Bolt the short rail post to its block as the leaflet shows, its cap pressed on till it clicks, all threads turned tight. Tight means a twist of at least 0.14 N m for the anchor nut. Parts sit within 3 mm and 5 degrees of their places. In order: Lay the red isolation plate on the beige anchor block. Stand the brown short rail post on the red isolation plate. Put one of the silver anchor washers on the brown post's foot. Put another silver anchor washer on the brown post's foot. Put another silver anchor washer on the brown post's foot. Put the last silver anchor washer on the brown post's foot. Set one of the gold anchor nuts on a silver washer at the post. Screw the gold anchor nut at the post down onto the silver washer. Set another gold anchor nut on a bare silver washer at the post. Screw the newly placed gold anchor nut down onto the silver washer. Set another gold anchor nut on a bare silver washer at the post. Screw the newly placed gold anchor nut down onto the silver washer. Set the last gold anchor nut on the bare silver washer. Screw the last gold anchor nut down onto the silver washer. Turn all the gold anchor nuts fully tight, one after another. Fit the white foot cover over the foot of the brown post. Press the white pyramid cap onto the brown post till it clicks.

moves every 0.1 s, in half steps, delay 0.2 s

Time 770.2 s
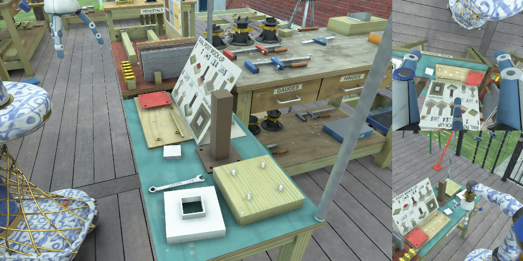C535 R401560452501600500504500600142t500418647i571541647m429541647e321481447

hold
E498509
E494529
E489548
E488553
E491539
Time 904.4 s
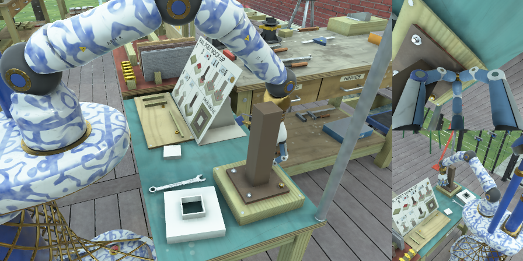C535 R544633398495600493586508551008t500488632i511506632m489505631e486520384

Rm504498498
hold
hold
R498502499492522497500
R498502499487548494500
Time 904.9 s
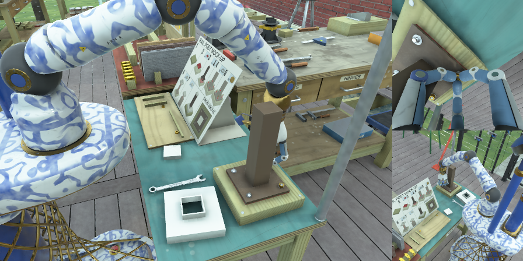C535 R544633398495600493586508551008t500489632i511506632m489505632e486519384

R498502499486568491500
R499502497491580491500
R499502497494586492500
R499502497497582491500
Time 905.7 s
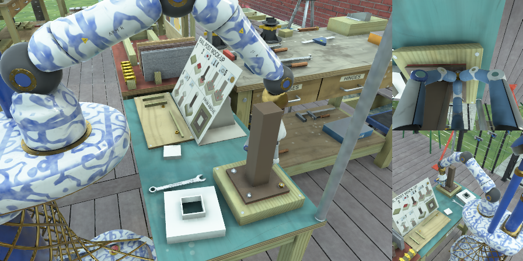C535 R543632398496599488596501472008t500489632i511506632m490505632e485518395

Ri494498496
hold
Ri496498497m502499498
Rt500501500i499499499m501500499
Rt500499500i501500500m499500500
Rt500498500i501501500m499501500
Rt500497500i502501500m497501501
Rt500497500i502502500m497502500
hold
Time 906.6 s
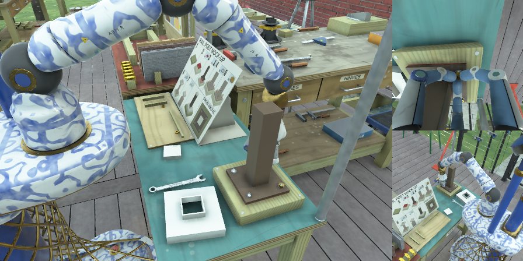C535 R543632398496599488596501471009t500488632i513507632m490506632e485518395

Rt500498500i501501500m498501500
R500500500501500498500
R500504500504494493500m499501501
R500508500510490489500t500499501
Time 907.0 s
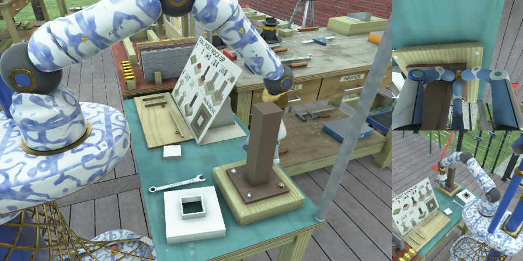C535 R543632398496599488596501471016t500484632i514508632m487507632e484518395

R500506500508492490500
hold
R500500500
hold
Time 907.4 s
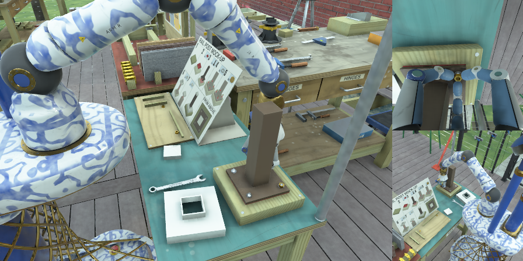C535 R544633398502600492597496475017t500483633i514508632m486508633e484516392

hold
R500500500
R499500497497500501500
R496504488488502504500
R494506479477504507500
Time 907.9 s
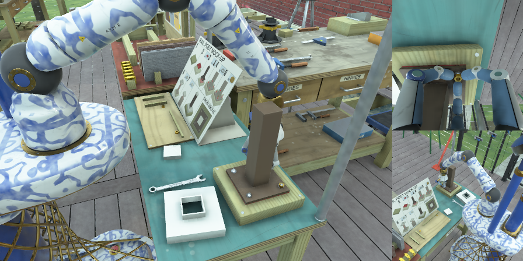C535 R544634398503600492597496476017t500483633i514508632m486508633e484515392

R505506485479504506500
R518504496490502505500i496498500
R523504508503500503500i497498500
R516502522513498500500
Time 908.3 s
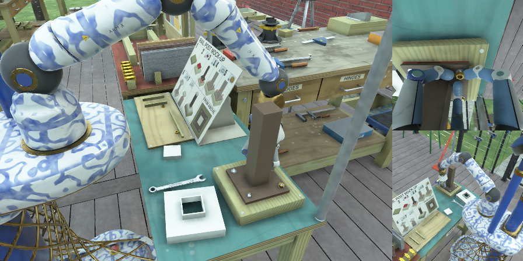C535 R544634395499598481597496474019t500483633i516509632m486508633e484518398

R504502531515498499500
R495502534511498499500t500505497i501501500
R483502520504498499500t500506497
R472500503502498501500
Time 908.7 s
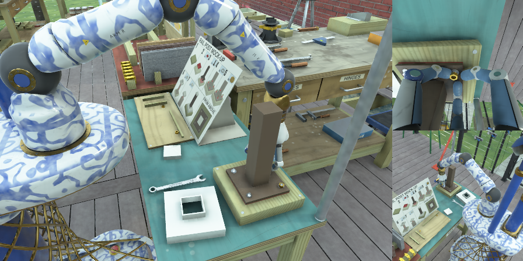C535 R546635399498599487597499475018t500481634i513507632m486508633e485521396

R472498489497496501500t500500501
R478500478495498503500t500499501
R489502471489502501500i493494497m502494498
R503504467485506499500i489492496m502494497
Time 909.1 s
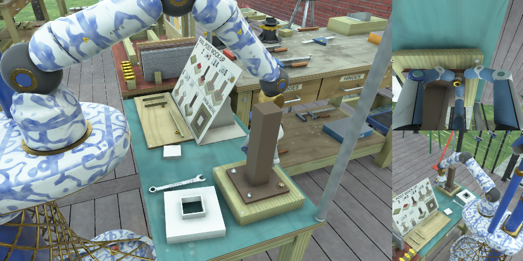C535 R543634400498599488597499477024t500485632i520513635m485514634e484518396

R515506473487506500500i484491494m501497498
R521508482494506504500i480492493m501500500
R520504504503502503500i482491491m500502501
R515500520511498499500i485491491
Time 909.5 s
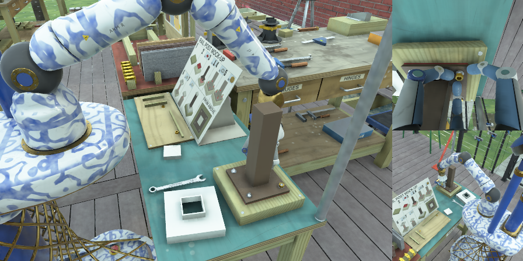C535 R544634396499598481597496475024t500484633i524513637m486507632e484519398

R503500530513498498500i487492491
R493502534511498499500t500506497
R482502522506498500500t500507497i504501502
R472500503502498501500i508504505
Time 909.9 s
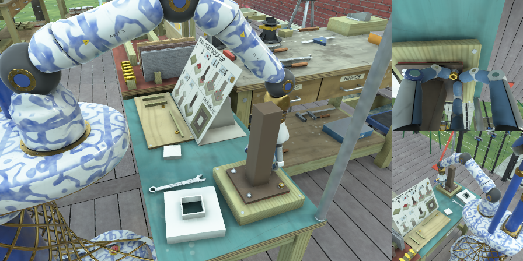C535 R546634399498599487597499475013t500480634i506504628m486508633e485520396

R472498489497498501500t500500501i508505505
R480500479493498502500t500498501i505503503m501495499
R496500473490502499500m502494498
R511500474488506498500
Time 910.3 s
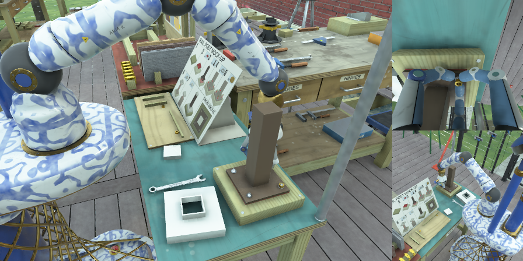C535 R542635399498599487597499477016t500485632i512507631m484513634e484518396

R521502480489506501500m500499499
R529502489495504503500i496503501m500501500
R527504503504502501500i495504500
R517504518513500500500i496504501
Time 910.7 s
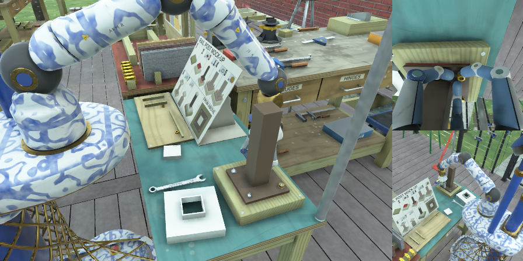C535 R543634396498598481597497475019t500483633i520504632m486507632e484519399

R505502529513498498500i498502500
R496504532511496497500t500504498
R482504522t500506498i501499500
R472500503502498501500
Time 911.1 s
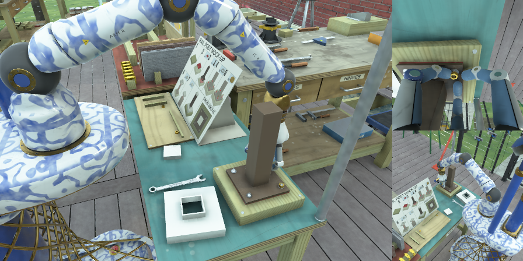C535 R546634397497599486597499475020t500479634i514509633m486508632e485521396

R472498489497498503500t500501500e494484494
R478500478492498504500t500499501m501495499
R489502469489502501500i494494497m502494498
R502504467486506497500i489491495m502494497
